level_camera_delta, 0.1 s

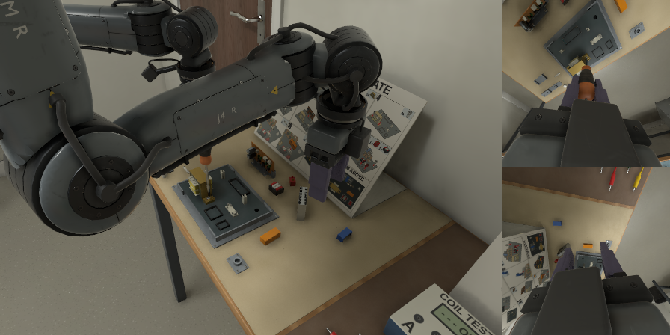R 125 397 450, 0 100 0, -61 0 -79, 52. L -99 422 630, 0 100 -1, -23 -1 -97, 28. Base. Camera 630, 0 63 78, 100 0 0

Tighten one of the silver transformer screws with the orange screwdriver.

R500500500 L500501500500450500472 B500500500
